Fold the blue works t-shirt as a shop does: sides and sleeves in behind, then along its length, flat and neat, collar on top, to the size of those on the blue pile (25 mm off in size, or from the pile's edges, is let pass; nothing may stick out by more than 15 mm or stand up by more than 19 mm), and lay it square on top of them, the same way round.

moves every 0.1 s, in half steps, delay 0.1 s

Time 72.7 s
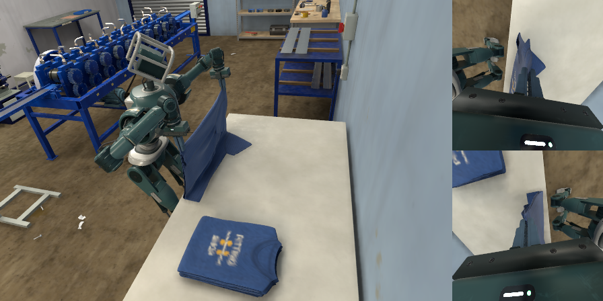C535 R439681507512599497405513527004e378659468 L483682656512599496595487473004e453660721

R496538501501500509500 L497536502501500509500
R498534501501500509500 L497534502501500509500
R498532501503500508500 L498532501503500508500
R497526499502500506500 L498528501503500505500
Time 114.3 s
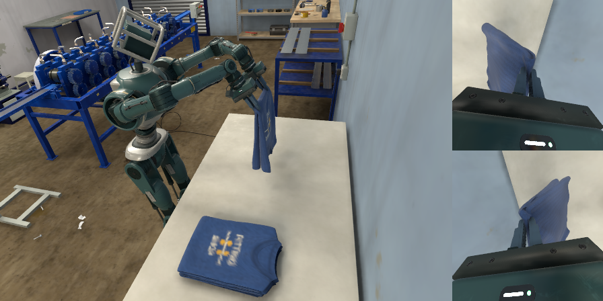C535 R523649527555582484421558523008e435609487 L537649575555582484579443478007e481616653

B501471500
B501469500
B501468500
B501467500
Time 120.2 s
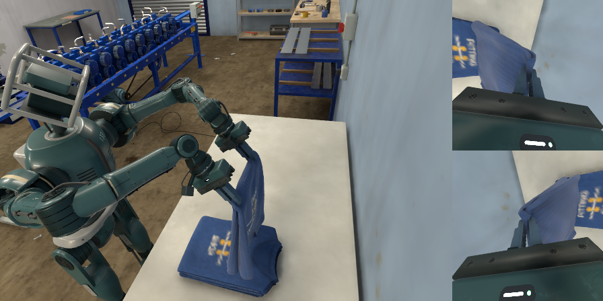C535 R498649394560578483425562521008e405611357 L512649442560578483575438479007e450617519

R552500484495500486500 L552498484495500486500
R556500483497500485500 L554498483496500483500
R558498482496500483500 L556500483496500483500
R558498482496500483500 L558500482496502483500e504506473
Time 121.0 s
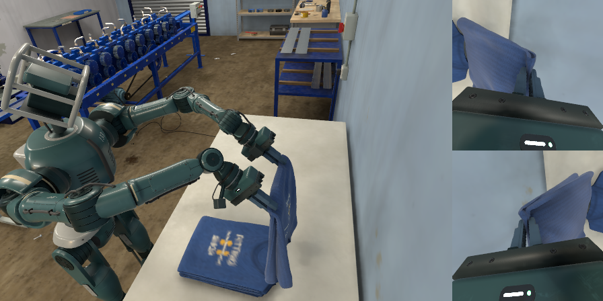C535 R523649386575562479440578517008e413619366 L537649434575562479560422483007e452623507

R561514483495500482500 L558516482493500483500
R555518485496500483500 L554520483494500485500
R544524487495500486500 L544522487495500486500
R535526491496500491500 L534524489498500489500
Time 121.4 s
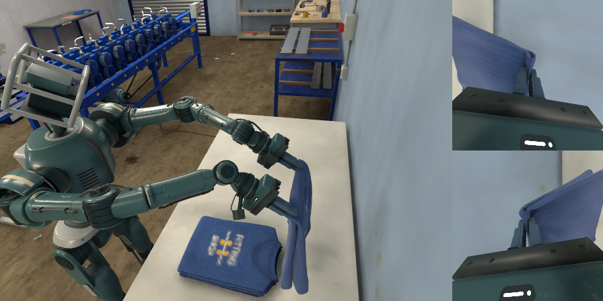C535 R536652382583551477451586514008e418626373 L550652430582552476550414486007e453629498

R524530493497500492500 L524532493499500491500
R518536495498502494500 L518536495498500494500
R515540494499502496500 L514538495
R511534498 L509534496499500498500
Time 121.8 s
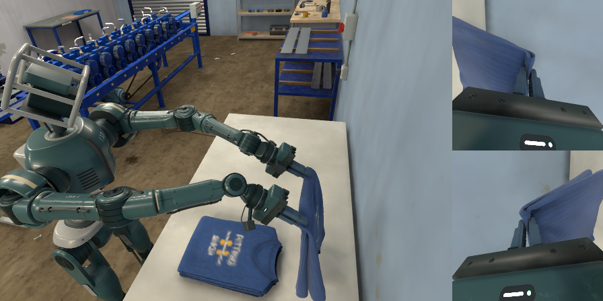C535 R542659381585546475455589513008e421633380 L556659429585546475544411487007e453635492

R504518499 L504520499
hold
R500498500
hold
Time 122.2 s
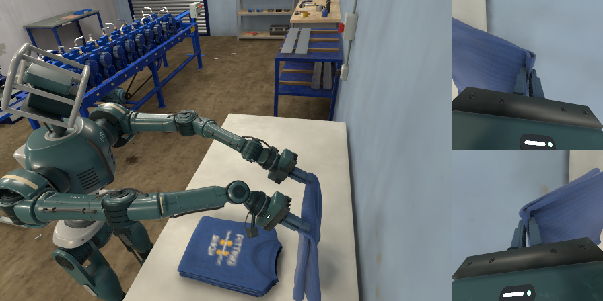C535 R543664380586545475456589513008e422636382 L557664428585546475544411488007e453638491

R500500500
hold
hold
hold
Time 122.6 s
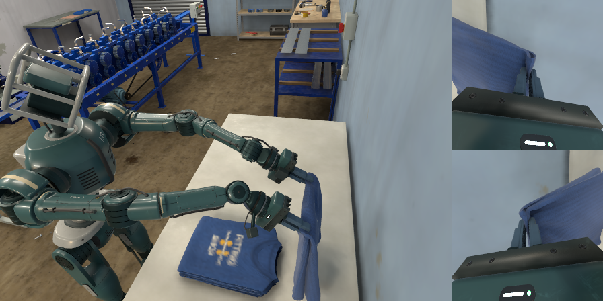C535 R543664380586546475456589513008e422636382 L557664428585546475544411488007e453638491

hold
hold
hold
hold
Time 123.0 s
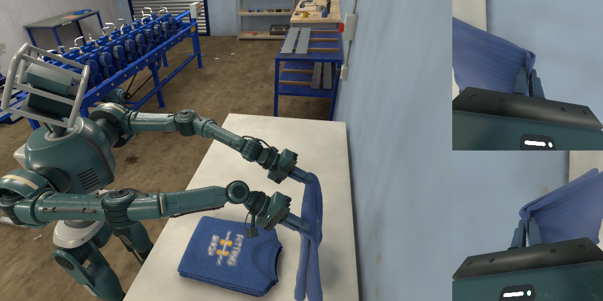C535 R543664380586546475456589513008e422636382 L557664428585546475544411488007e453638491

hold
hold
hold
R500502500 L499502498
R498512501 L497512499
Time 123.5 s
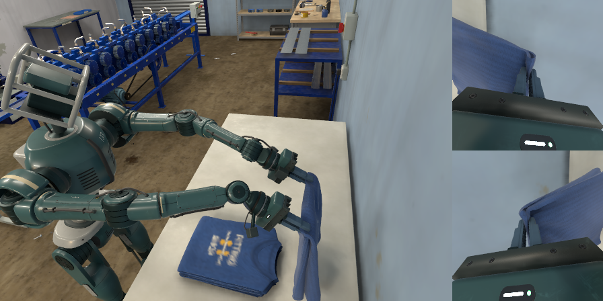C535 R543664380586545475456589513008e422636382 L557664428585546475544411488007e453638491

R496524501 L496524501
R491530501 L492530503
R486532505501500502500 L486530505501500502500e504500517
R480528506501500504500 L478528507502500503500
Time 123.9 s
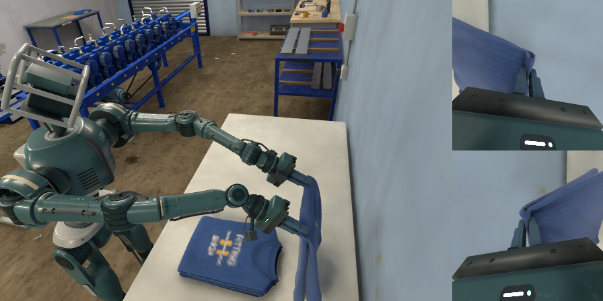C535 R542668381586545475456589513008e421637380 L556668428585546475544411488007e453639492

R471524507501500504500 L472524509501500504500
R462518509502500506500 L463520510502500506500
R456512513502500506500 L456512513502500506500
R451508514502500506500 L452506515502500506500
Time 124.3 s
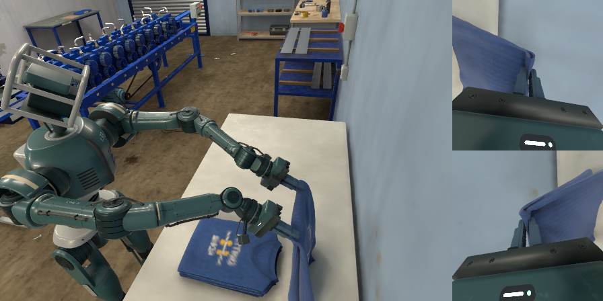C535 R536674382584549476453587514008e419636372 L550674430584549476547413487007e454639499

R451504514503500508500 L452504515503500508500
R451504514502500511500e483474471 L453504513502500511500
R451504514502500511500e486476476 L453504513502500511500
R453504513504500509500e486480476 L452504515504500509500
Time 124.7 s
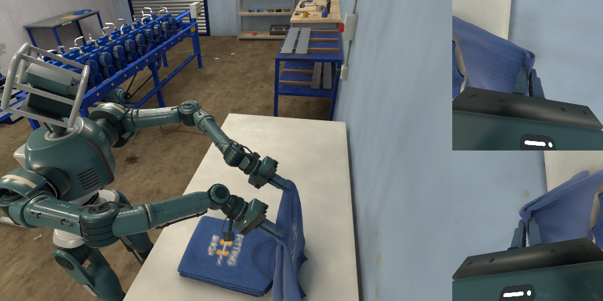C535 R525676385581554477448584515008e416631364 L539675433581554477552416485007e454636509

R454506514504500509500 L454506514504500509500
R456510513502500511500 L457510512501500509500
R462512511501500509500 L461512510501500509500
R466514511502500506500 L465514509503500508500
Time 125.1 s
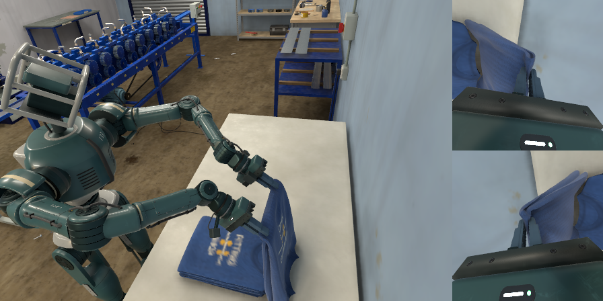C535 R515677388577560478442580517008e412627359 L529677436577560478558420484007e454635515

R468516510502500506500 L470516509502500506500
R473516506502500506500 L474516508502500506500
R478514507502500506500 L478514507502500506500
R488510503 L488510503
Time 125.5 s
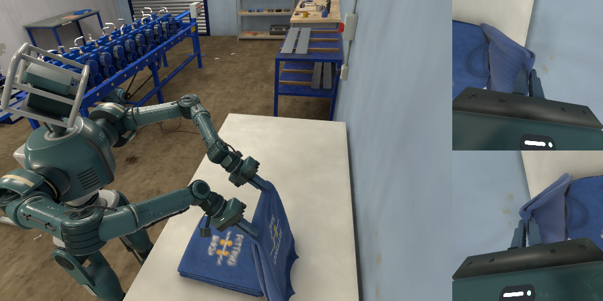C535 R508680390574564479438577517008e411627356 L522680438574564479562423483007e453635519

L496504501
hold
hold
R498498501
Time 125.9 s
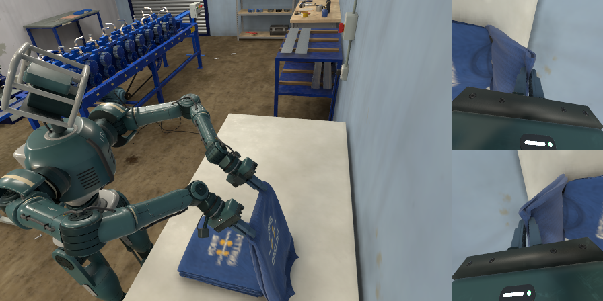C535 R507682391573565479437576518008e410627356 L520681439573565479563424482007e453635519

hold
hold
R500500500
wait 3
R488502503501500502500 L488502503501500502500e497490507
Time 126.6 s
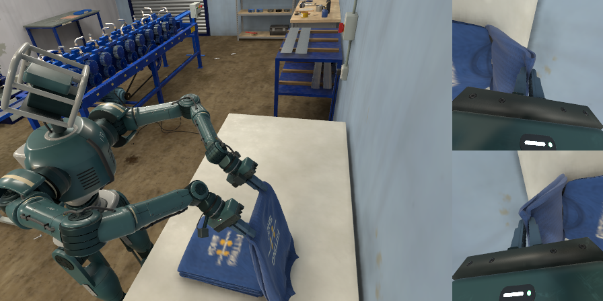C535 R507681391573565479437576518008e410627356 L520681439573565479563424482007e453635519

R476504507502500503500 L476504507502500503500
R470506509501500504500 L470506509501500504500
R468510510501500504500 L468510510501500504500
R467514508502500506500 L465514509502500506500
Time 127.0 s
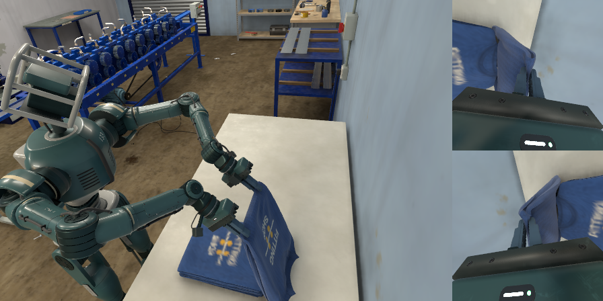C535 R501683392571567480435574518008e409626354 L515682440571567479565426482007e453634521

R464516508502500506500 L465516509502500506500
R462520509502500506500 L463520510502500506500
R463524510502500506500 L462526509502500506500
R462530511502500506500e497502495 L462530509503500505500
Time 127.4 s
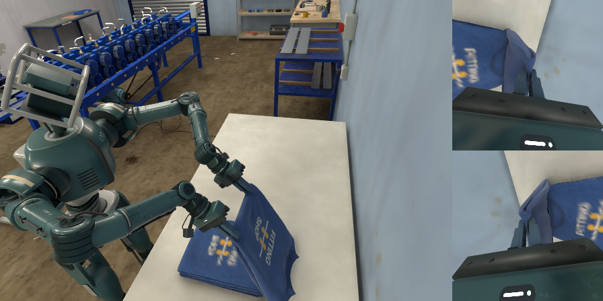C535 R493687394568570481432571519008e407627352 L507686442568571480568429481007e452635525

R461536510502500506500e495502493 L463534510503500505500
R462536509502500506500 L462538511502500506500
R463538510 L462538511501500504500
R462542511501500504500 L462540511501500504500
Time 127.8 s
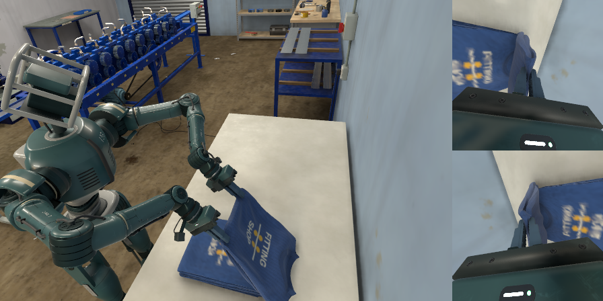C535 R485694396565573482429568520008e407628350 L499694444565573481571432480007e452637527

R462542511 L462544511e498512508
R463544510 L463544510502500503500
R463544510502500503500 L463544510
R463546510 L463544510
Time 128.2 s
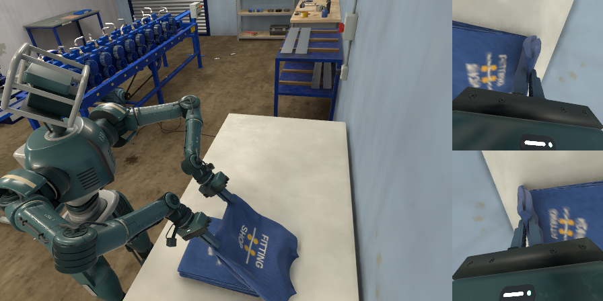C535 R477704399564575482428567520008e407632349 L490704447563575482572434479007e451641528

R463544510499502503500 L463544510499500503500
R463544510499500503500 L463544510
R465544512 L463544510501500502500
R465544509501500502500 L465544509501500502500
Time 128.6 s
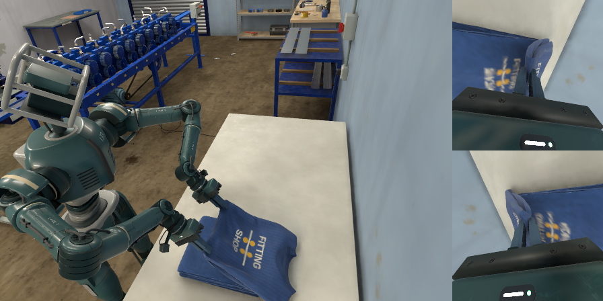C535 R469714401562576482427565521008e407638349 L482714449562576482573435479007e451646530

R466542511 L465544509
R466542511e506522508 L465542509
R466540511 L468540510e497522499
R468538510 L470538509e497520499
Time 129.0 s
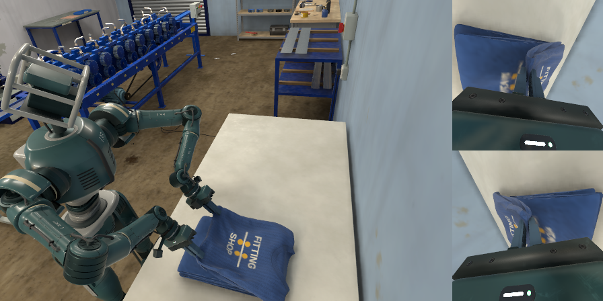C535 R461723403562576482427565521008e408644350 L475723451562576482574436479007e450653530

R470536509 L468536507e496522498
R470534509 L470534509e496522498
R471530507 L470528509
R471524507 L470526509
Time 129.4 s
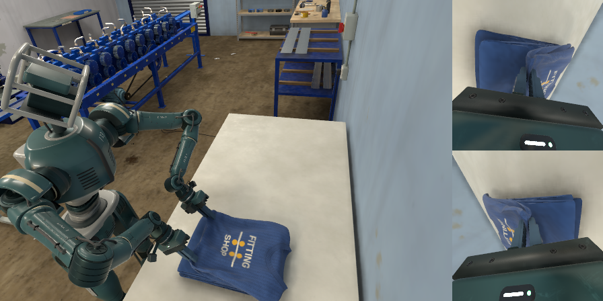C535 R455731405562577483426564521008e409650351 L468731453562577482574436479007e449657529

R471520507 L471522507
R474518508 L474518508
R478516507 L478514507
R486508505 L486508505
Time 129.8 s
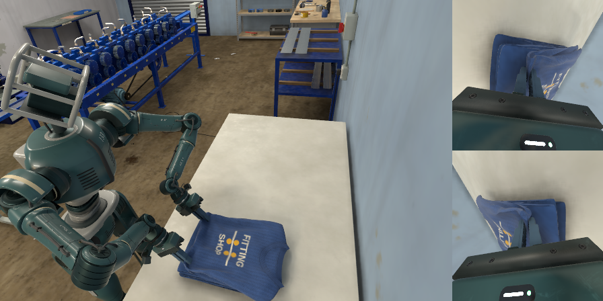C535 R449736407562576483427564521008e408654352 L462735455562576482574436479007e448662529

hold
hold
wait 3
R498504501 L497504502
R494506502 L494506502
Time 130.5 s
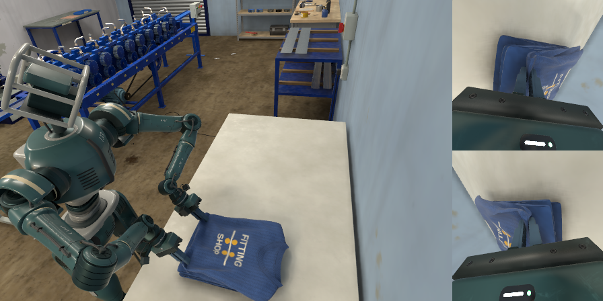C535 R448736407562576483427564521008e408655352 L461736455562577482574436479007e448663530

R489508502 L489508502
R488510503 L486510505
R486510505 L486510505
R485508506 L486508505
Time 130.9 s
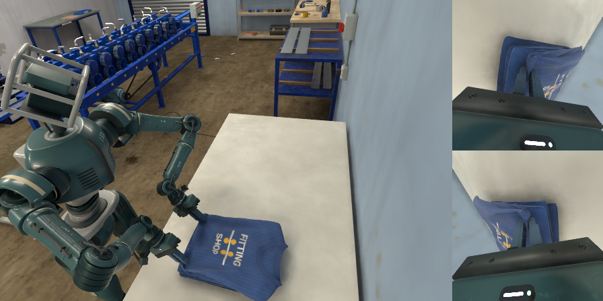C535 R446738408562576482427565521009e408657353 L459738456562576482573435479008e448664530

R486508505 L488506503
R488508503499500503495 L488508503
R491506501
hold
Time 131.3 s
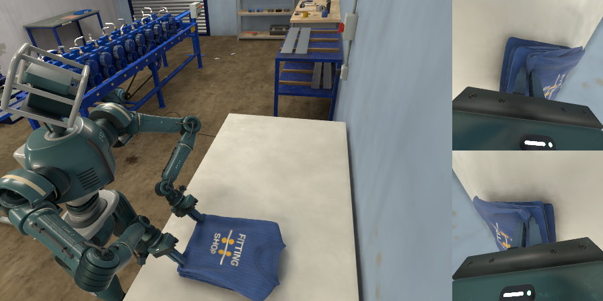C535 R444739409563576482427565521008e408658354 L457738456563576482573435479008e447665530

hold
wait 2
R499502498501500502510 L500500500501500502505
R503498498501500502518 L504498499501500502518
R508496497 L508494497
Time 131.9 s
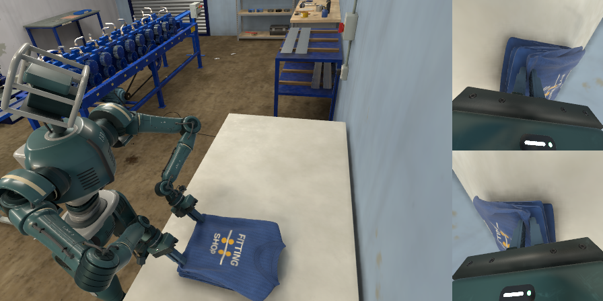C535 R444739409563576482427565521015e408658353 L457738456562576482573435479012e447666530

R511494495499500503516 L511494498500500500519
R514492495 L511492498
R509494496 L509494499
R508496497
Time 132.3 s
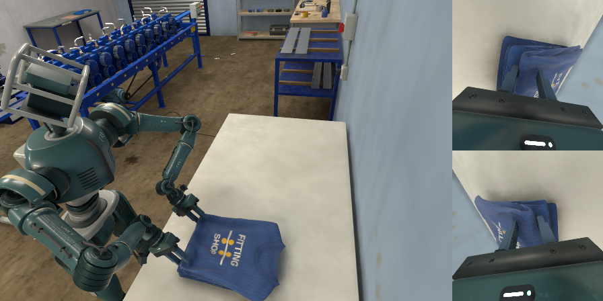C535 R445737408561577482426564521040e408657353 L459737456562576482573435479039e447664530

R504498499 L504498499500500500500
R494500502 L496500501501500502500e503494498
R483500507501500502500 L486500505501500504500e502494499
R472500509502500506500 L474502508502500506500
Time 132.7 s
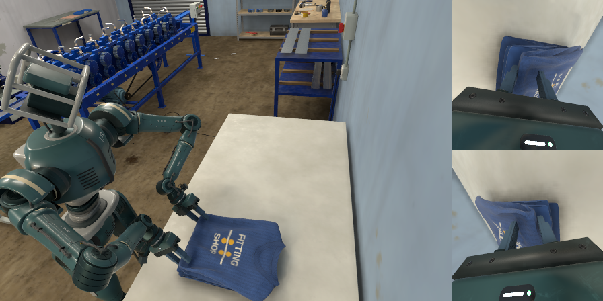C535 R445736408562577482426564521040e408656353 L459736456562577482574436479039e448663530

R466498511504500509500 L468500510503500508500
R465496509504500509500 L465496509503500508500
R465496509501500509500 L463494510501500509500
R465494509501500509500 L465494512501500509500
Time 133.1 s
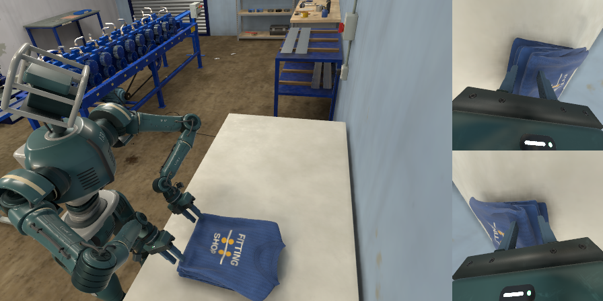C535 R439736410557580484423559522041e408657352 L452736457557580483577440478040e447663531

R466488511503500508500e503492501 L468490510504500509500
R471480507502500511500 L471480507505500511500
R477472506503500512500 L477470506503500512500e505476504
R486462505506500515500 L486462505503500515500e506464505
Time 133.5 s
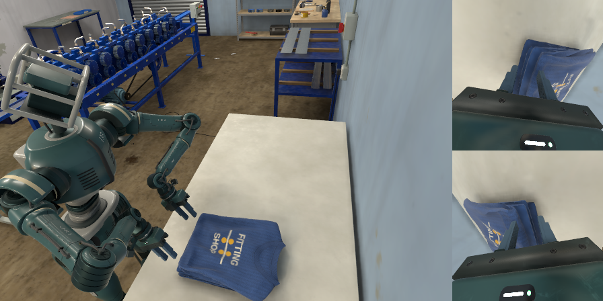C535 R431733412551584485419553523041e408655352 L445733460551585485581447476040e447663532

R494452502505500518500 L496452501505500518500
R504442499506500523500 L506442498507500522500
R515434497507500524500 L517434496508498526500
R526428492507500529500 L527428494509498528500
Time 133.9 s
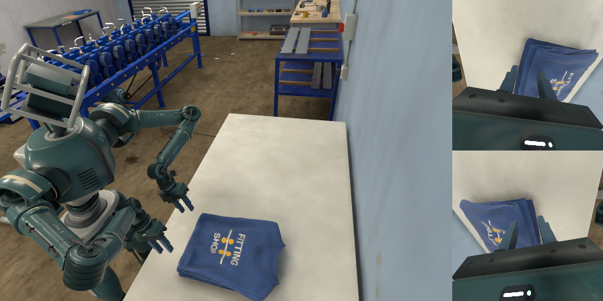C535 R430723412539591489412541525041e406646348 L444722460539591488588459475040e449653534

R534424489509500530500 L535424491509500530500
R538428489509500530500 L538428489510500532500
R541432489509500530500 L538434489510500532500
R538442491510500529500 L535442488507500529500
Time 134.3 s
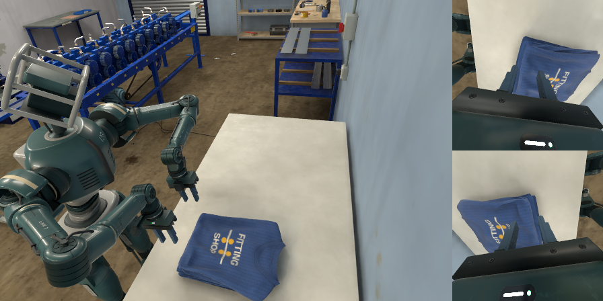C535 R437707410519598494406519527041e403635344 L451706458518598495594481473040e449642535

R530454494508500526500 L530454491507500524500
R517474496506500515500 L518474495506500515500
R506492498 L506494498502500506500
hold
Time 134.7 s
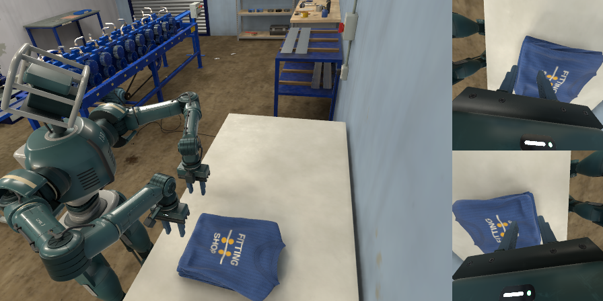C535 R444696409501600500404500527041e403632345 L457696456500600500596500472040e451637531

hold
hold
L500500500
R500502500
R500502500498500501500
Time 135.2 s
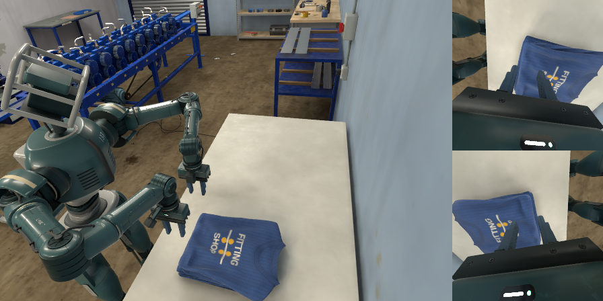C535 R444696409501600501404500528041e403632345 L457696456500600500596500472040e451638531

hold
hold
hold
R515496480 L512492497
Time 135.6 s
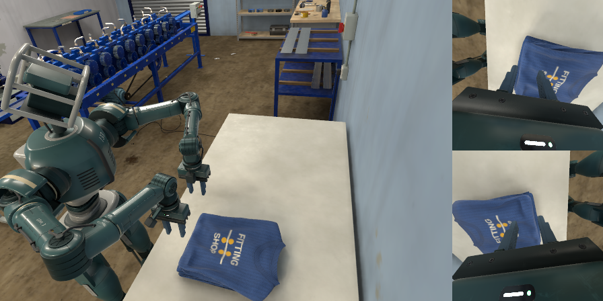C535 R444697409500600500404500528041e404632345 L457696456500600500596500472040e451638531

R529492461 L527482494
R539488447e485492486 L539476490e503480486
R548486439 L545472488e503478483
R552484434 L550468488e504484481
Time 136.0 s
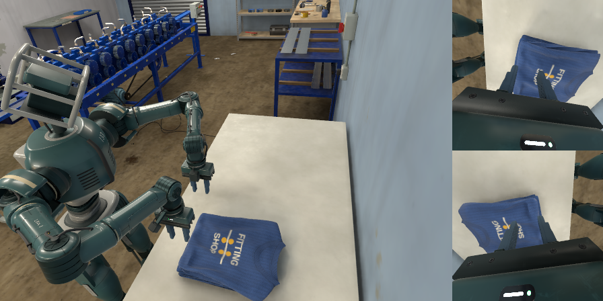C535 R449695401500600500404500528041e402631343 L463693455500600500596500472040e451635529

R554484430 L554466487e506492477
R557482427 L554466487e507490471
R555484428 L553468488e506486469
R553486432 L551468487e504488471
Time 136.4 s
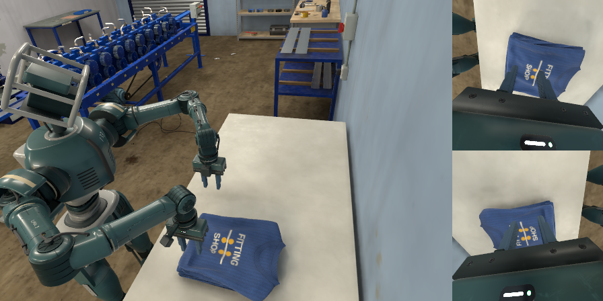C535 R461691386500600500404500528041e400630342 L474686452500600500596500472040e452633524

R548484436 L547470487e505488468
R542486445 L539474490
R534490458 L532480493
R519496478 L519488496
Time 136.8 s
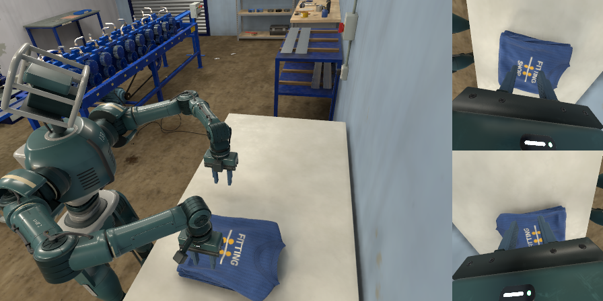C535 R472688372500600500404500528041e402631344 L484679450500600500596500472040e453630518

hold
R500500500
R500500500502500499500
hold
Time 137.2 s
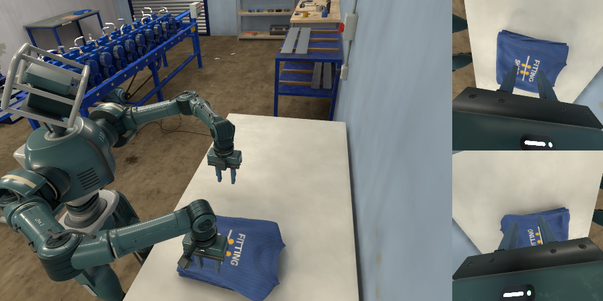C535 R474688369500600499404500527041e403631345 L487677449500600500596500472040e453630516

R500500500500500500500
hold
R500504500 L500504500
R500516500e500516500 L500516500e500514500
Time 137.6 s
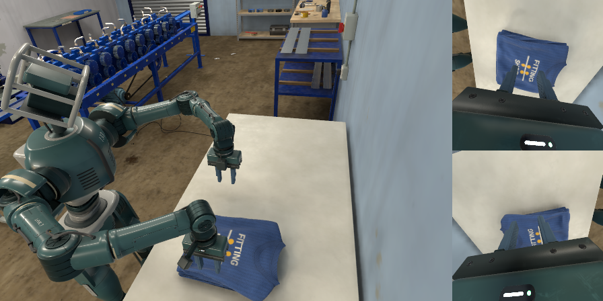C535 R474687369500600500404500527041e403631345 L487677449500600500596500472040e453630516

R499532498e499532498 L500532500e500530500
R500546500e499542498 L500546500e500542500
R500548500e500542500 L500548500e500544500
R500546500e500544500 L500548500e500544500
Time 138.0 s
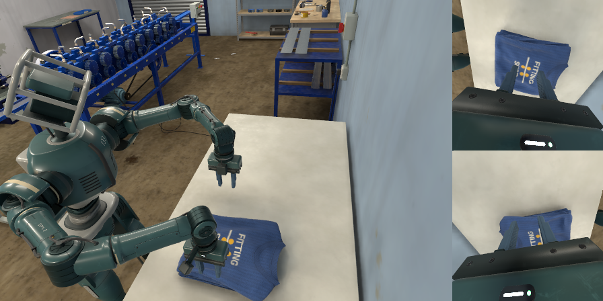C535 R474694369500600500404500527041e403637344 L487684449500600500596500472040e453635516

R500540500e500542500 L500542500e500542500
R500540500e500542500 L500540500e500542500
R500540500e500542500 L500540500e500542500
R500534500e500538500 L500534500e500538500
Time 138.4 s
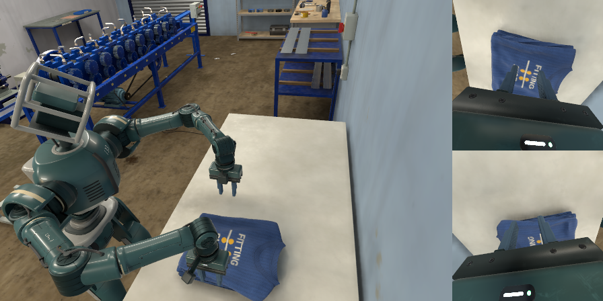C535 R474704369500600500404500527041e403647345 L487694449500600500596500472040e453645516

R500520500e500526500 L500520500e499526498
hold
hold
hold
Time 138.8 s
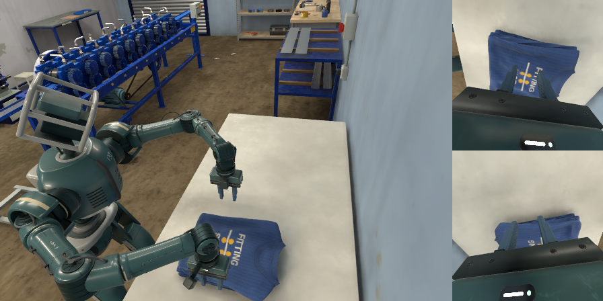C535 R474709369500600500404500528041e403652345 L487699449500600500596500472040e453651516

hold
hold
B501502500
B504507500
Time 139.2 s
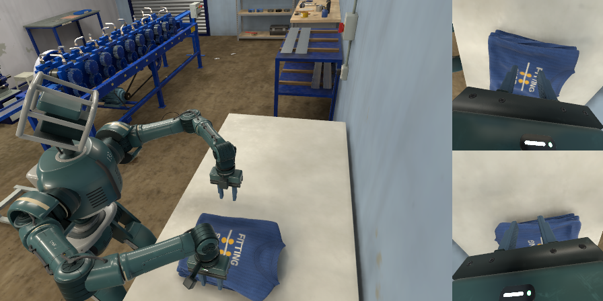C535 R474709369500600500404500527041e403652345 L487699449500600500596500472040e453651516

B509514500
B514521500
B518526500
B521530500
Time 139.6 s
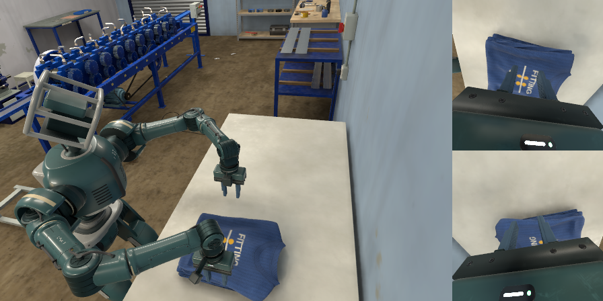C535 R479709373500600500404500527041e408652349 L492699454500600500596500472040e458651520

B522532500
B521532500
B520531500
B518527500
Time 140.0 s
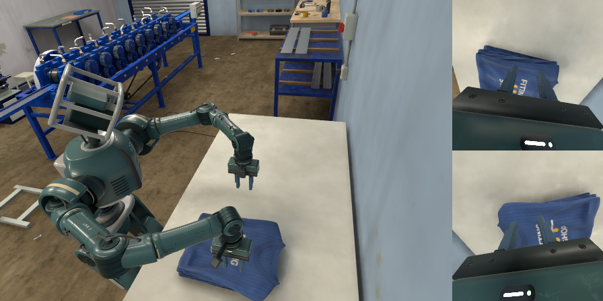C535 R492709384500600500404500527041e421652360 L505699464500600500596500472040e471651531

B515522500
B510516501
B505509500
hold
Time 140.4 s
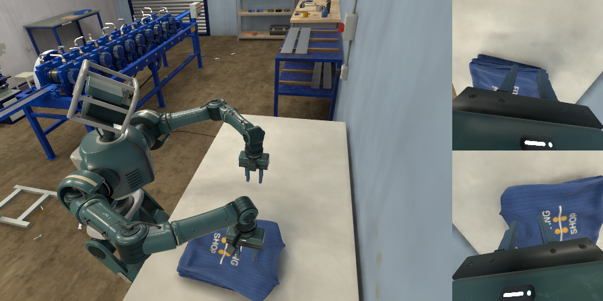C535 R502709392500600500404500527041e430652368 L514699473500600500596500472040e480651539

hold
hold
hold
hold
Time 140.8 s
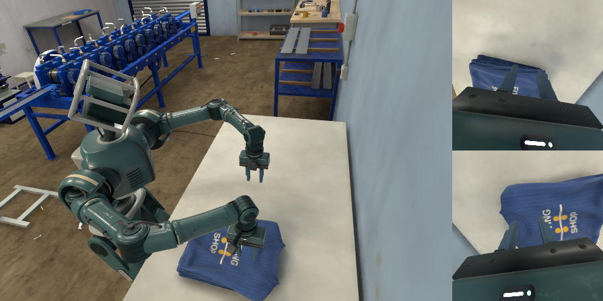C535 R502709392500600500404500528041e430652368 L514699473500600500596500472040e480651539

hold
hold
R496500498499494498500 L504500492502506499500
R493498497499490498500 L506502484502514496500
